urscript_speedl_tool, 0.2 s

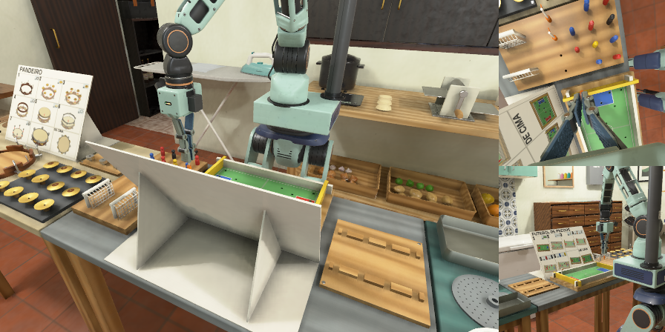R -162 346 652, 0 100 0, 43 0 90, 4. Base. Camera 1296, 1 50 86, 100 -1 0

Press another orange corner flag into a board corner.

speedl(in_tool([-0.188, 0.067, 0.002, 0.00, 0.00, 0.00]), a=5)
rq_move(255)
set_base([0.000, 0.000, 0.00])
